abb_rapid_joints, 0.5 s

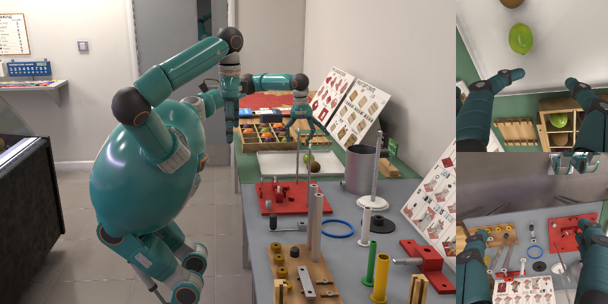R joints 70 135 1 109 144 -113 -55, 288 -350 307, 0 0 -100, 0 100 0, 126, tips 0 -75 146, 12 74 147, -12 74 147. L joints 121 75 -73 97 -80 94 -138, 556 234 98, 8 -1 -100, -99 15 -8, 102, tips 0 58 145, 12 -18 147, -12 -103 128. Torso joints 335. Base. Camera 346 -1449 629, -6 94 -33, 100 5 -2
T_ROB_R: MoveAbsJ [69.7,134.9,0.9,108.8,143.6,-112.6,-55.2], vmax, fine, tool0;
T_ROB_R: g_MoveTo 126.1;
T_ROB_R: Set_thumb [0.0,-74.9,145.6];
T_ROB_R: Set_index [11.5,73.6,146.7];
T_ROB_R: Set_middle [-11.5,73.6,146.7];
T_ROB_L: MoveAbsJ [121.1,75.0,-72.5,97.4,-80.0,93.6,-137.6], vmax, fine, tool0;
T_ROB_L: g_MoveTo 102.0;
T_ROB_L: Set_thumb [0.0,58.4,145.1];
T_ROB_L: Set_index [11.5,-18.2,146.5];
T_ROB_L: Set_middle [-11.5,-103.3,127.9];
Set_torso [334.5];
Set_base [0.0,0.0,0.0];

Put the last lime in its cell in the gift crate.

T_ROB_R: MoveAbsJ [69.8,134.9,0.9,108.9,143.7,-112.6,-55.1], vmax, fine, tool0;
T_ROB_L: MoveAbsJ [119.8,63.0,-71.8,87.0,-82.9,91.6,-159.9], vmax, fine, tool0;
T_ROB_L: g_MoveTo 102.3;
T_ROB_L: Set_index [11.5,-18.6,146.1];
Set_base [0.1,0.0,0.0];
